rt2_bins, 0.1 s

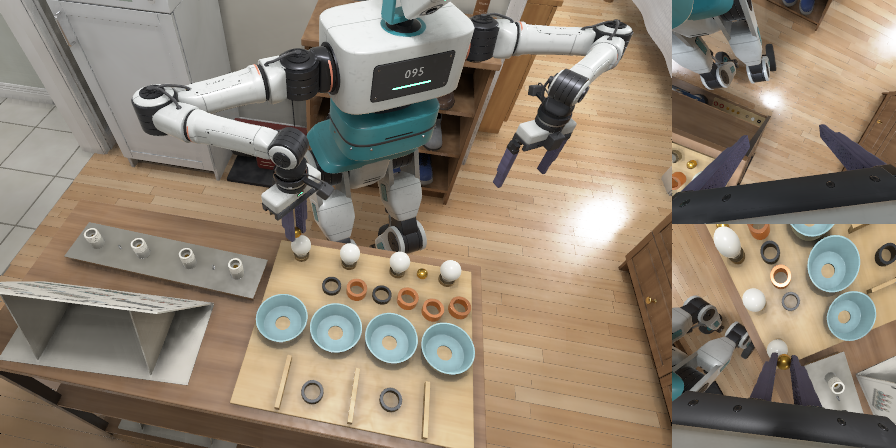R 292 -340 131, 0 0 -100, 43 -90 0, 23. L 345 250 162, 0 0 -100, 0 100 0, 128. Base. Camera 865 -495 935, -55 25 -79, 37 93 3

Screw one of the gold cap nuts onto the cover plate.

0 121 111 128 128 128 117 255 128 128 128 128 128 128 0 128 128 128
